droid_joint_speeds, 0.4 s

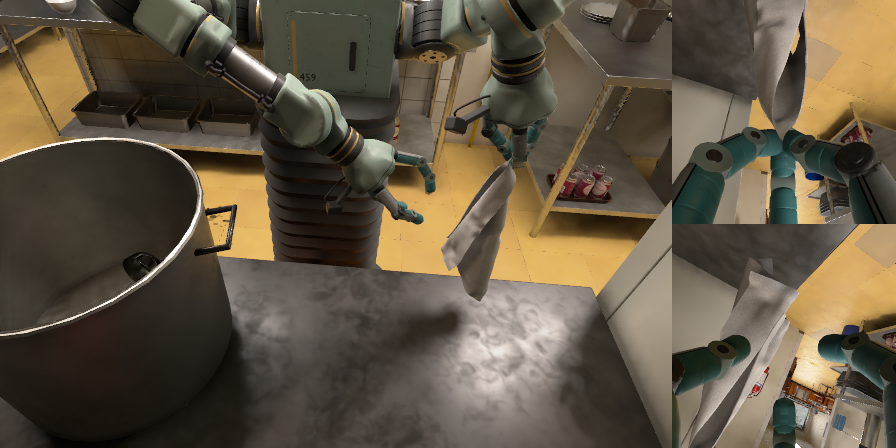R joints 116 6 -124 110 -76 5 91, 406 184 220, -1 77 -64, -100 -1 0, 55, tips 0 -35 147, 31 18 147, -31 18 146. L joints 137 39 -126 102 -107 129 -122, 421 314 342, -18 32 -93, -58 -79 -17, 0, tips 0 6 146, 6 -4 146, -3 -3 147. Torso joints 447. Camera 960 82 693, -72 -4 -70, -9 100 3

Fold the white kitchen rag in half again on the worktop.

[0.11, -0.14, -0.24, 0.01, 0.22, -0.49, 0.12, 0.61, 0.000, 0.000, 0.000, 0.000, 0.000, 0.000, 0.000, 0.000, 0.000, 0.01, 0.09, 0.02, 0.24, -0.08, -0.22, -0.29, 0.68, 0.000, 0.000, 0.000, 0.000, 0.000, 0.000, 0.000, 0.000, 0.000, 0.000]
